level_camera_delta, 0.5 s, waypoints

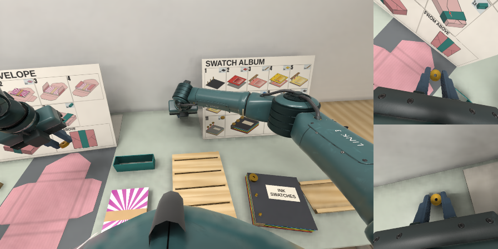R -19 471 532, -4 86 50, 100 0 8, 23. L -364 356 286, -3 95 31, 82 -15 55, 23. Base. Head -5 45. Camera 491, 0 71 71, 100 0 0

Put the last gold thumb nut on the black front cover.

R514458308500500500477 L500500500500500500477 B500500500 E500500
